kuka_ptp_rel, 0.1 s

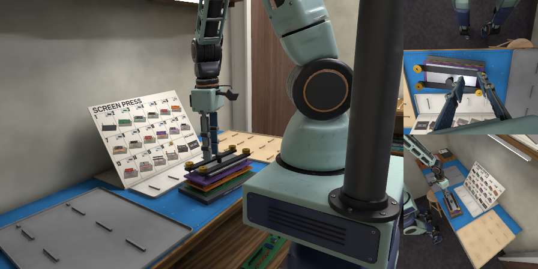R joints -29 17 -48 134 21 37 -49, 353 -86 147, 0 0 -100, -24 97 0, 37. Torso joints 429. Base. Camera -140 562 430, 60 -75 -28, -79 -62 -5

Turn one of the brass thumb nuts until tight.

PTP_REL {A1 1.00, A2 -0.61, A3 3.02, A4 0.24, A5 -1.80, A6 -0.70, A7 -9.27}
